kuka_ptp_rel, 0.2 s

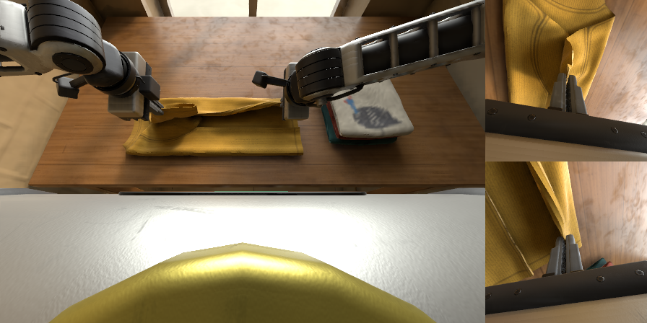R joints 93 37 -115 127 -134 73 12, 416 -117 850, 50 0 -87, 87 0 50, 3. L joints 95 61 -106 135 68 -76 -13, 364 208 888, 28 0 -96, 96 0 28, 4. Torso joints 377. Base. Head 0 69. Camera 96 0 1223, 36 0 -93, 0 -100 0

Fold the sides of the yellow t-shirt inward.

R: PTP_REL {A1 -2.06, A2 -0.37, A3 -1.95, A4 2.29, A5 -8.20, A6 2.56, A7 4.70}
R: GRIP(1.4)
L: PTP_REL {A1 -2.95, A2 0.93, A3 -2.09, A4 3.07, A5 -8.27, A6 1.06, A7 4.09}
L: GRIP(2.1)
